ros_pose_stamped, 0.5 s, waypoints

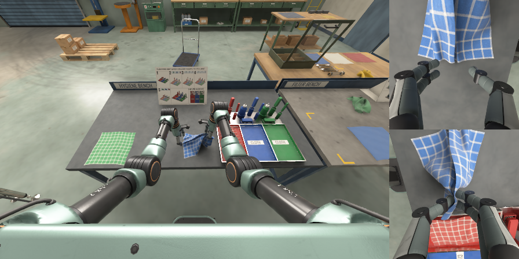R 604 -84 106, 1 15 -99, 100 -2 0, 0, tips 0 -8 145, 12 8 145, -12 8 145. L 600 87 63, -1 -18 -98, -100 1 0, 56, tips 0 37 145, 12 -36 147, -12 -36 146. Base. Head 0 52. Camera 131 0 774, 61 0 -79, 0 -100 0
right_pose: {position: {x: 0.6035, y: -0.0839, z: 0.1057}, orientation: {x: -0.711, y: -0.699, z: -0.056, w: 0.053}}
right_gripper: {position: 0.0000}
right_thumb: {thumb_x: 0.0000, thumb_y: -0.0085, thumb_z: 0.1446}
right_index: {index_x: 0.0115, index_y: 0.0081, index_z: 0.1450}
right_middle: {middle_x: -0.0115, middle_y: 0.0081, middle_z: 0.1453}
left_pose: {position: {x: 0.6004, y: 0.0866, z: 0.0632}, orientation: {x: 0.702, y: -0.707, z: 0.062, w: 0.065}}
left_gripper: {position: 0.0556}
left_thumb: {thumb_x: 0.0000, thumb_y: 0.0369, thumb_z: 0.1452}
left_index: {index_x: 0.0115, index_y: -0.0358, index_z: 0.1466}
left_middle: {middle_x: -0.0115, middle_y: -0.0357, middle_z: 0.1465}
base: {forward: 0.0000, left: 0.0000, turn_left: 0.000}
head: {pan: -0.001, tilt: 0.908}

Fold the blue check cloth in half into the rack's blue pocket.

right_pose: {position: {x: 0.6035, y: -0.0838, z: 0.1057}, orientation: {x: -0.711, y: -0.699, z: -0.056, w: 0.053}}
right_thumb: {thumb_x: 0.0000, thumb_y: -0.0040, thumb_z: 0.1430}
right_index: {index_x: 0.0115, index_y: 0.0029, index_z: 0.1427}
right_middle: {middle_x: -0.0115, middle_y: 0.0030, middle_z: 0.1432}
left_pose: {position: {x: 0.6008, y: 0.0726, z: 0.0650}, orientation: {x: 0.703, y: -0.701, z: 0.082, w: 0.086}}
left_gripper: {position: 0.0465}
left_thumb: {thumb_x: 0.0000, thumb_y: 0.0307, thumb_z: 0.1448}
left_index: {index_x: 0.0115, index_y: -0.0303, index_z: 0.1462}
left_middle: {middle_x: -0.0115, middle_y: -0.0303, middle_z: 0.1460}
base: {forward: 0.0001, left: 0.0000, turn_left: 0.000}
head: {pan: -0.001, tilt: 0.910}
